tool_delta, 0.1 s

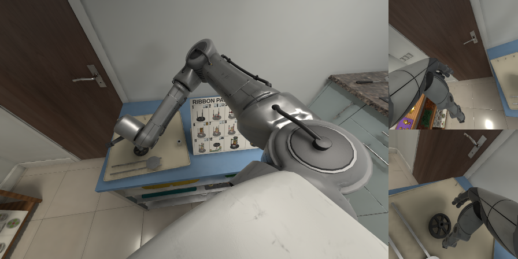R -292 549 372, 2 100 0, -54 1 84, 95, tips 10 -4 134, 26 107 135, 7 106 135, -11 43 71. L -559 173 175, 0 100 0, 57 0 -82, 104, tips 9 10 133, 25 -112 135, 7 -113 135, -11 -113 131. Base. Head -35 50. Camera 638, 0 77 63, 100 0 0

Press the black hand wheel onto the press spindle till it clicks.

R499500528500500500499t500501500i500499500m500499500r500500500 L500500500500500500500 B500500500 E500500
